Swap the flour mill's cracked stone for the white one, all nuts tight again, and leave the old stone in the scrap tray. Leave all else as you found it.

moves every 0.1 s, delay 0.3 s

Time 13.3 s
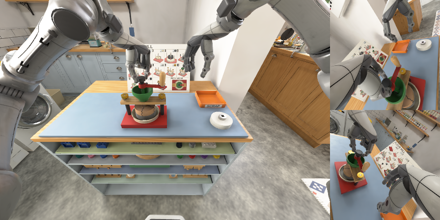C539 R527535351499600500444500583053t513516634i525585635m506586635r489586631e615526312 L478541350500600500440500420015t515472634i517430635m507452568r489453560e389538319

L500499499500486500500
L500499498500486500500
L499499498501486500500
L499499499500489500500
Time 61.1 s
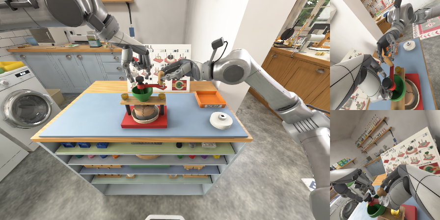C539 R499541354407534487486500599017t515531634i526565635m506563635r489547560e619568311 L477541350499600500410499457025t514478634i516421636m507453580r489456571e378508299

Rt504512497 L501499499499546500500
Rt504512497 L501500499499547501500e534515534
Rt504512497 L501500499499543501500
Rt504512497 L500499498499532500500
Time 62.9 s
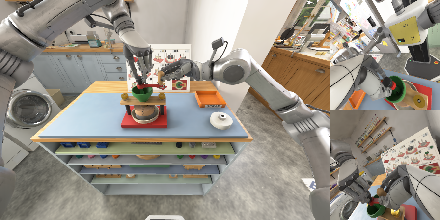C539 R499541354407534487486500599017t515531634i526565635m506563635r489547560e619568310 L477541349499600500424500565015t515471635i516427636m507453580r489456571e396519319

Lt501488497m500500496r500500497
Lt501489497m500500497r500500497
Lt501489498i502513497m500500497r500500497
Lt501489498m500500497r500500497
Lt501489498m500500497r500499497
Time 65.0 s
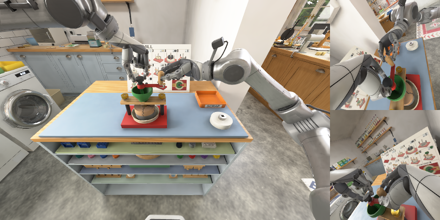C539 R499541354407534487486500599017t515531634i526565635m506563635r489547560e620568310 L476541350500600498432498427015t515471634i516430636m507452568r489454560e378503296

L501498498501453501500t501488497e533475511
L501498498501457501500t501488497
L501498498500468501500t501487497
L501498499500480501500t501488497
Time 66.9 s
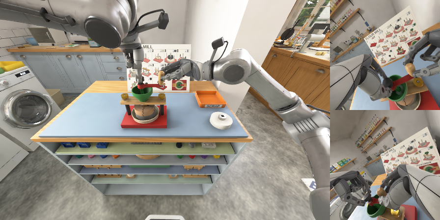C539 R499541354407534487486500599017t515531634i526565635m506563635r489547560e619568311 L476540350501600499524499403018t515473634i516428636m507452568r489454560e395489300

Lt499506499i500493499m500501505r500501504
Lt499505500m500501506r500501506
Lt500502500m500500506r500501506
Lm499500507r500501506
Lt500499500m499500506r500501505
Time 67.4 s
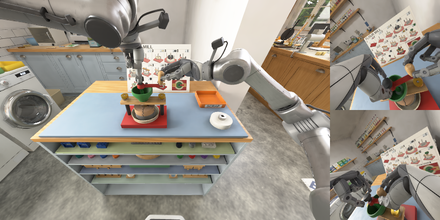C539 R499541354407534487486500599017t515531634i526565635m506563635r489547560e619568311 L476540350501600499524499403025t514478634i516422635m507453572r489455564e395489300

L499499499500501500500
L499499499500507500500m500500502
L500500499500516500500i500501500
L499500498500529500500m500500501e476516494
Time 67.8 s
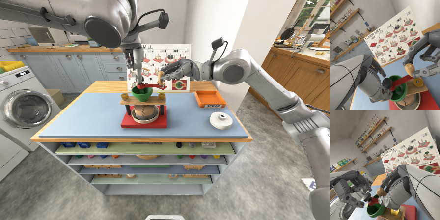C539 R499541354407534487486500599017t515531634i526565635m506563635r489547560e619568311 L476540350501600499523499403026t514478634i516420635m506453579r489456571e395489300

L499500499500540499500
L498500499500546499500
L498500499500547499500e473523492
L499499500500546499500
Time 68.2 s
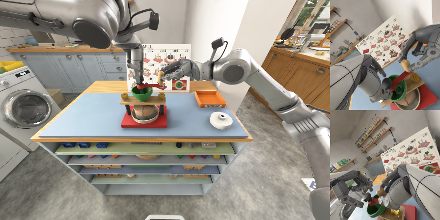C539 R499541354407534487486500599017t515531634i526565635m506563635r489547560e619568311 L477541350500600499486499401026t514478634i516420635m507453580r489456571e387495298

L500499499500546499500
L500500499500546499500
L499499499500546499500
L500499500499547499500
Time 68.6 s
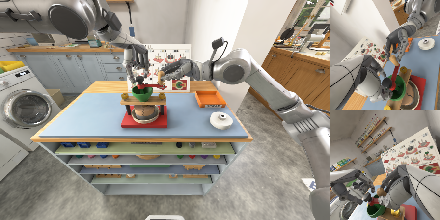C539 R499541354407534487486500599017t515531634i526565635m506563635r489547560e619568311 L477541350498600499428498431026t514478634i516420635m507453580r489456571e378503296

L500499500499547499500e515519528
Ri498493498m500496499 L500500499499547500500
L500499498499547500500
L501500498499546500500
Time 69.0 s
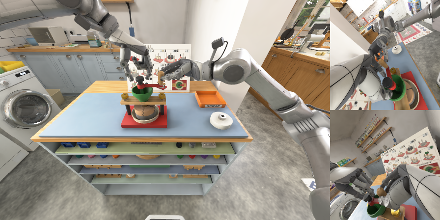C539 R499541354407534487486500599017t515531634i526565635m506563635r489547560e619568310 L476541350499600500401499489026t514478634i516420635m507453580r489456571e380511303

L501500499499543500500e535512530
L500500499499532501500
L500499498499520501500
L500499498499509501500
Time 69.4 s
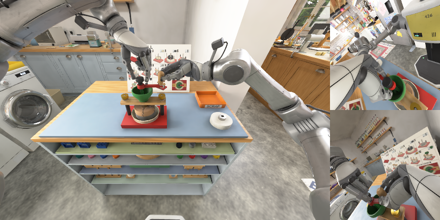C539 R499541354407534487486500599017t515531634i526565636m506563635r489547560e619568310 L476541349500600501414500551026t514478634i516420635m507453580r489456571e391517315

hold
hold
Lt500497500i500502500
Lt501495500i500504500
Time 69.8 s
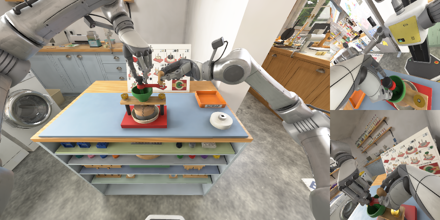C539 R499541354407534487486500599017t515531634i526565636m506563635r489547560e619568310 L476541349499600500424500565026t514478634i516420635m507453580r489456571e396518318

Lt501495500i500504500
Lt501495500i500504500
Lt501496500i500504500
Lt501496500i500504500
Lt500499500i500504500
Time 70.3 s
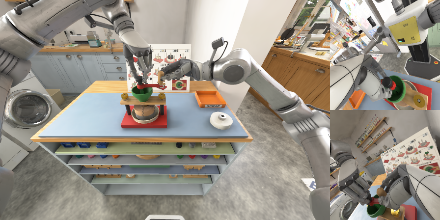C539 R499541354407534487486500599017t515531634i526565636m506563635r489547560e619568310 L476541349499600500424499565019t515473634i516424635m507453580r489456571e396518318

Li500501500
Lt500495499i500504499m500500499
Lt501494499i501505499m500500497r500500497
Lt500494499m500500496
Lt500494499i500505499r500500497
Lm500500497r500500497
Li500506499m500500497r500500497
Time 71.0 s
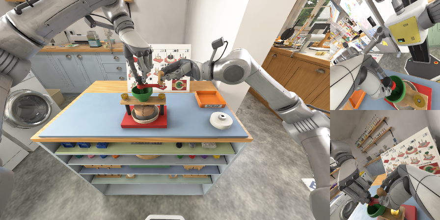C539 R499541354407534487486500599017t515531634i526565636m506563635r489547560e619568310 L476541349499600500424499565015t515470634i517427635m507453578r489456569e396518318

Lt501493498m500500497r500499497
L499499498500499500500t501493498m500499497
L499499498500493500500t500493498r500499498
L500499499500484500500t500493498i501507498
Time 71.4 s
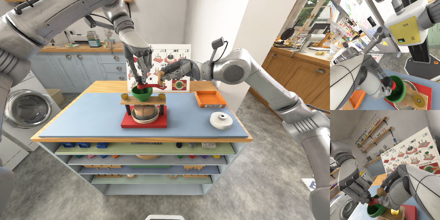C539 R499541354407534487486500599017t515531634i526565636m506563635r489547560e619568310 L476541349499600500424499565014t515470634i516427635m507453574r489456565e396518318

Rt501511497 L500499498501470500500t500492498i501508498m500500499r500499498
L499498498501459500500t500490498i501508498m500500498e470488474
L499498498501454499500t501489497i501509498r500499498
L499498498501454499500t501487497i502510498m500500498
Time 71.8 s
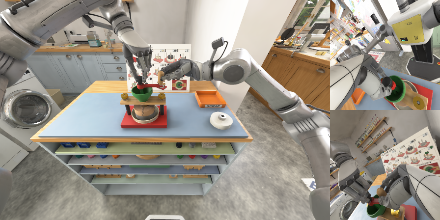C539 R499541354407534487486500599017t515531634i526565636m506563635r489547560e619568310 L477541349499600499415499553015t515470634i516428635m507452571r489455563e391517315

L500498498501454499500t501487497e479481469
L500498498501454499500t501488497
L500498498501453499500t501488497m500499499
L500498498501453500500t501487497
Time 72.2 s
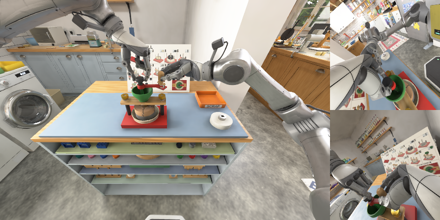C539 R499541354407534487486500599017t515531634i526565636m506563635r489547560e620568310 L477541349498600499400498492014t515470634i517428635m507452569r489454561e380510302

L501498498501454500500t501487497
Rt501512497i499494498 L501498499501453500500t501488497r499500499
Rt501512497 L501498499501453500500t501487497e519478502
Rt501511497 L501498499501453500500t501487497
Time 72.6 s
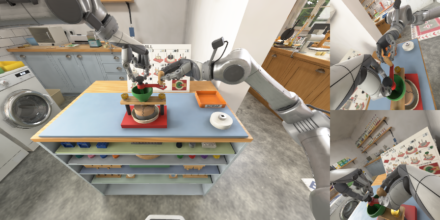C539 R499541354407534487486500599017t515531634i526565636m506563635r489547560e620568310 L476541350499600498426498432015t515470634i517428635m507451568r489454561e379502295

Rt501511497 L502498498501454501500t501488497
Rt501511497 L502498499501458501500t501487497
Rt501511497 L501498500501468501500
Rt501512497m500496498 L500498500501480501500e521487505
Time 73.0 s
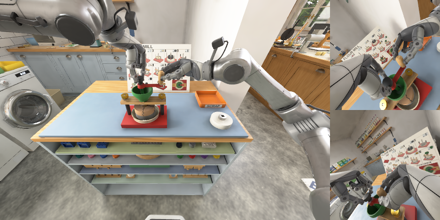C539 R499541354407534487486500599017t515531634i526565636m506563635r489547560e619568311 L476541350501600498484498401015t515470634i517428635m507451568r488454560e387493297

Rt501512497 L500498499501491501500
Rt500512497
Rt500511497
Rt500511497
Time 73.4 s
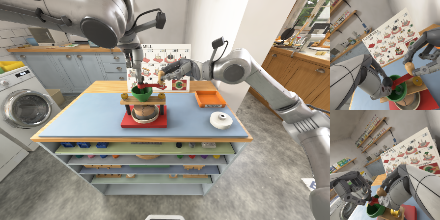C539 R499541354407534487486500599017t515531634i526565635m506563635r489547560e619568310 L476541350501600499523499403015t515470634i517428635m507451568r488454560e395488298

Rt500511497
Rt500512497
Rt500512497
Rt500512497
Rt500511497
Rt500511497 L501496499
Rt500511497 L501495499
Rt500512497 L501494499
R499499498t500512497m500496499 L500499499
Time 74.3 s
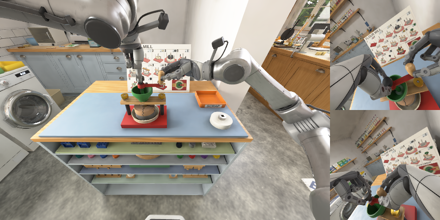C539 R499541354407534487486500599017t515531634i526565635m506563635r489547560e619568310 L476541350501600499524499403014t515470634i517428635m507451568r488454560e396487298

R499499498t500511497
Rt500511497
Rt500511497
Rt500512497
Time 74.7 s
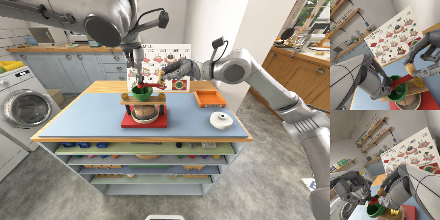C539 R499540354407534487486500599017t515531634i526565635m506563635r489547560e619568310 L476541350501600500524499403014t515470634i517428636m507451568r488454560e396487298

Rt500512497
Rt500511497 Lt501492498i500507498
Rt500511497 Lt500498500i500502500
Rt500511497 Lt500501500i500499500
Rt500512497
Rt500511497 Lt500501500i501499500
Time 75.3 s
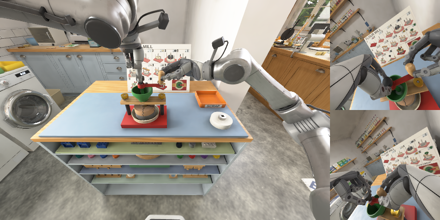C539 R499541354407534487486500599017t515531634i526565635m506563635r489547560e619568310 L476541350501600500524499403015t515470634i516427636m507451568r488454560e396487298

Rt500511497
Rt500511497 Lt499503500i500496500
Rt500511497 Lt499506499i499495500m500501505r500502504
Rt499511497 Lt499505500i499497500m500502508r501501506
Rt499511497 Lt500502500m500502508r501501506
Rt499511497 L500500498500501500500m500500506r500501506
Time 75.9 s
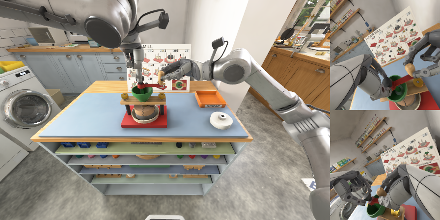C539 R499541354407534487486500599017t515531634i526565635m506563635r489547560e619568310 L476540350501600500524500403020t515474635i517424636m507451568r488454560e396487298

Rt499511497 L500500498500507500500m500500502r500501505
Rt499511497 L499499499500516500500m500500502r500501504
Rt499511497 L498499499500529500500m500500502
Rt499511497 L498500499500540500500
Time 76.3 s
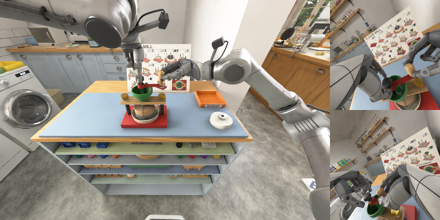C539 R499541354407534487486500599017t515531634i526565635m506563635r489547560e619568310 L477541350501600500522499403024t514477634i516422636m507453577r489456568e395488298

Rt499511497 L499500499500546499500m500500502e468524491
Rt499511497 L499499499499546499500
Rt499511497 L499498499500546499500
Rt499511497 L499499499500546499500
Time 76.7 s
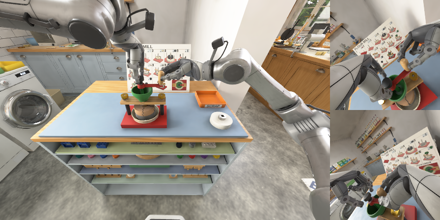C539 R499541354407534487486500599017t515531634i526565635m506563635r489547560e619568310 L477541350499600499478499403024t514477634i516422636m507453579r489457571e384496296

R500499499t499511497 L499500499500546499500
Rt499511497 L500499499499546499500
Rt499511497 L501499499499547499500
Rt499511497 L501499500499547499500e515519527
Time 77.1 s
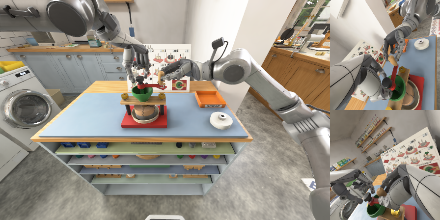C539 R499541354407534487486500599017t515531634i526565635m506563635r489547560e620568311 L477541350499600500423499436023t514477634i516422636m507453580r489457571e378504296

Rt499511497 L500500499499546500500
Rt499511497 L501499498499546500500
Rt499511497 L501499499499547500500
Rt499511497 L500499499499544500500e535512531
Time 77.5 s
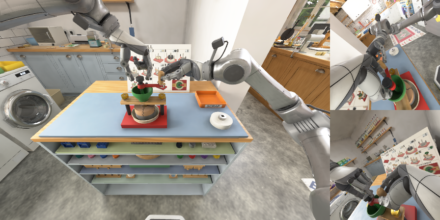C539 R499541354407534487486500599017t515531634i526565635m506563635r489547560e620568310 L477541350499600500400499497023t514477634i516422636m507453580r489457571e383511305

Rt499511497 L500500499499532501500
Rt499511497 L500499498499519501500
Rt499511497 L500499498499509501500
Rt499511497
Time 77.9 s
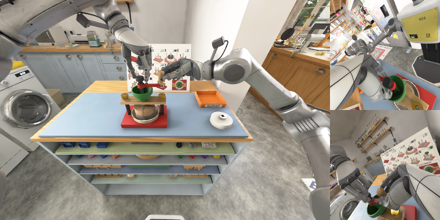C539 R499540354407534487486500599017t515531634i526565635m506563635r489547560e619568310 L476540349500600501417500556023t514477634i516422636m507453580r489457571e394516316

Rt499511497
Rt499511497
Rt499511497 Lt501497500i500504500
Rt499511497 Lt501494500i500506500
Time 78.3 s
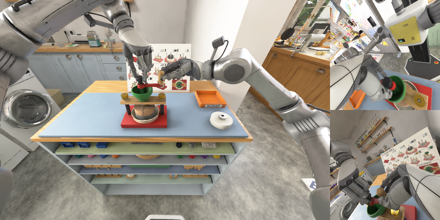C539 R499540354407534487486500599017t515531634i526565635m506563635r489547560e619568310 L477540349499600500424500565023t514477634i516422636m507453580r489457571e396517318

Rt499511497 Li500506500
Rt499511497 Lt501495500i500507500
Rt498511497 Lt501495500i500502500
Rt498511497 Lt500497499i500505499
Rt498511497 Lt501492498i501509497m500500498r500500498
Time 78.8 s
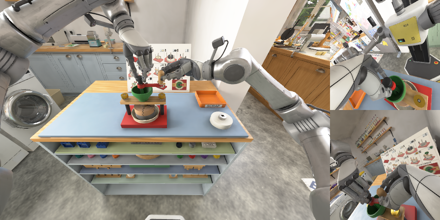C539 R499540354407534487486500599017t515531634i526565635m506563635r489547560e619568310 L477540349499600500424499565016t515472635i516427636m507453580r489457571e396517318

Rt498511497 Lt501489497i502514496m500500496r500500497
Rt498511497 Lt501488497i502512497r500500497
Rt498511497 Lt501489497m500500497r500500497
Rt498511497 Lt500489497i501512497m500500497r500500497
Rt498511497 Lt500489497m500500497r500500497
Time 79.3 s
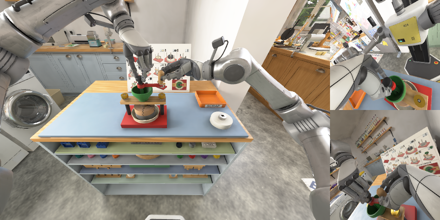C539 R499540354407534487486500599017t515531634i526565635m506563635r489547560e619568310 L477540349499600500424499565014t515471634i517428636m507453577r489457568e396517318

Rt498511497 Lt500489498m500500497r500499497
Rt498511497 L500499499500499500500t501489498m500500497r500499497
Rt498511497 L500499499500493500500t501489497m500500497r500499497
Rt498511497 L500499498501484500500t501489497m500500497
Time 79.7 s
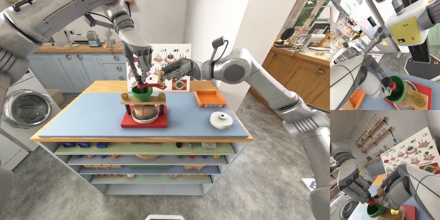C539 R499540354407534487486500599017t515531634i526565635m506563635r489547560e619568310 L477540349499600500424499565014t515470634i516428636m507453573r489456565e396517318

Rt498511497 L499498498501470500500t501489497m500499497r500499498
Rt498511497 L498498498500459500500t500489497e470488474
Rt498511497 L498498498500454499500t500489497m500499498r500498499
Rt498511497 L499498498501454499500t500489497m500499499
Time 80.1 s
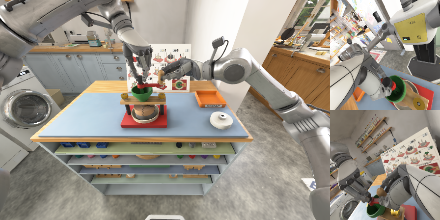C539 R499540354407534487486500599017t515531634i526565635m506563635r489547560e619568310 L477540349498600500411499546014t515471634i516429636m507453569r489455561e391515314

Rt498511497 L500498498501454499500t500489497e480481469
Rt498511497 L500497498501453499500t500489497
Rt498511497 L500497498501454500500t500488497
Rt498511497 L500497499501454500500t500488497
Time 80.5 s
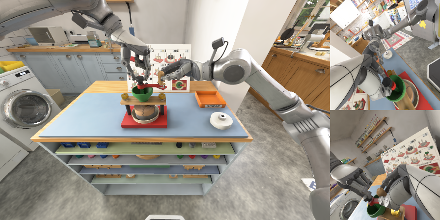C539 R499541354407534487486500599017t515531634i526565635m507563635r489547560e620568310 L477541350499600499401498483015t515471634i516429635m507451568r489453560e381508302

Rt498511497 L500498499501454500500t500488497
Rt498511497 L501498499501453500500t500488497
Rt498511497 L501498498501453500500t500488497e519477502
Rt498511497 L501497498501453500500t500488497
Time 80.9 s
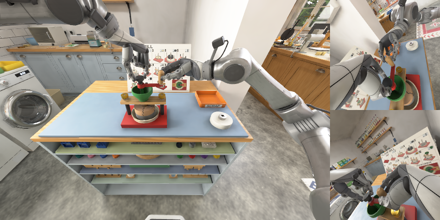C539 R499540354407534487486500599017t515531634i526565635m507563635r489547560e619568310 L477540350500600498432498426015t515471634i516429635m507451568r489453560e379500294

Rt498511497 L501497498501454501500t500488497
Rt498511497 L501497499501457501500t500488497
Rt498511497 L501497499501468502500t500488497e531481507
Rt498511497 L500497499501480502500t500488497
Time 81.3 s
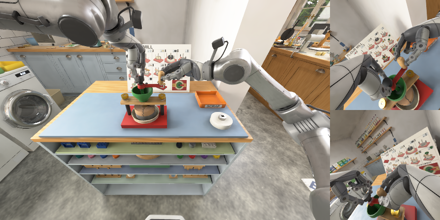C539 R499541354407534487486500599017t515531634i526565635m507563635r489547560e620568310 L477540350502600498492498400015t515471634i516429635m507451568r489453560e388492296

Rt498511497 Lt500488497
Rt497511497 L499497499500497500500t500488497
Rt497511497 L500498499500499500500t499488497
Rt497511497 Lt499488497
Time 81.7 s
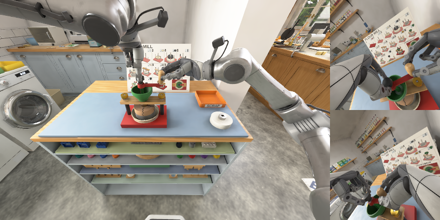C539 R499540354407533487486500599017t515531634i526565635m507563635r489547560e619568310 L476540350501600499524499403015t515471634i516429635m507451568r489453560e396486297

Rt497511497i499495498 Lt499488497
Rt497511497 Lt499488497
Rt497511497 Lt499488497
Rt497511497 Lt499488497
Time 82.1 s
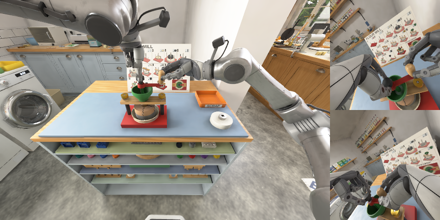C539 R499540354407534487486500599017t515531634i526565635m507563635r489547560e619568310 L477540350501600499525499403015t515471634i516429636m507451568r489453560e397486297

Rt497511497 L500499499t499488497
Rt497511497 Lt499488497
Rt497511497 Lt499488497
Rt497511497 Lt499488497
Rt497511497 Lt499491498i501509498
Rt497511497 Lt500497499i501503499
Rt497511497 Lt500501500i500499500
Rt497511497
Rt497511497 Lt500501500i500499500
Rt497511497
Rt497511497 Lt500503500i500497500
